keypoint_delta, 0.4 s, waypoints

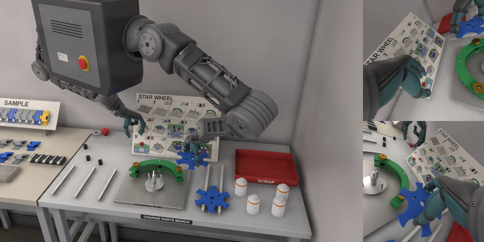R 43 753 1073, 0 100 0, -41 0 91, 81, tips 15 -1 125, 23 96 125, 7 95 125, -10 42 56. L -214 719 1215, 0 100 0, -84 0 -54, 40, tips 15 -19 124, 24 -74 125, 7 -74 125, -10 -41 66. Base. Camera 860, 0 48 88, 100 0 0

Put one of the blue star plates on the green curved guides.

R447498483462499506537499494t501524500i500487501m499489500r500500500 L500500500504500502496500497t500500500i500500500m500500500r500500500 B500500500
